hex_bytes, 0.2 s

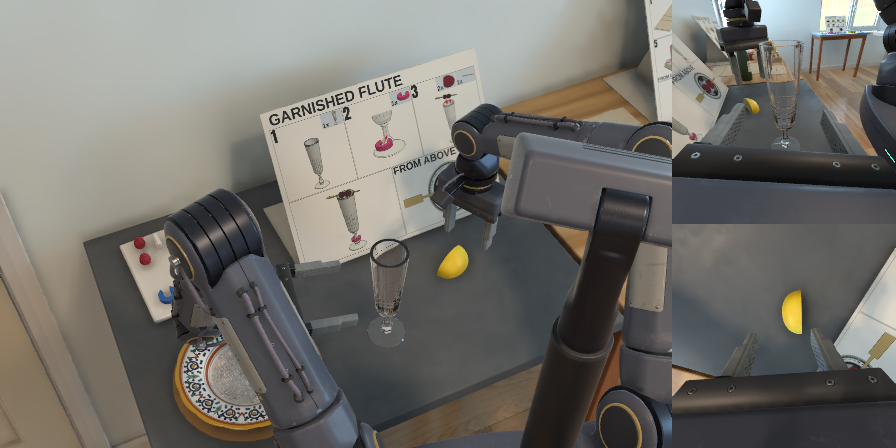R 204 1053 979, 1 100 -1, -78 1 62, 62. L -13 1017 821, 96 11 27, 26 12 -96, 90. Base. Camera 1150, -1 72 69, 100 2 0

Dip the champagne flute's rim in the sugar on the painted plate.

82384C8337FF7FE82E6EC68D82380683D9006FE2E9800800800
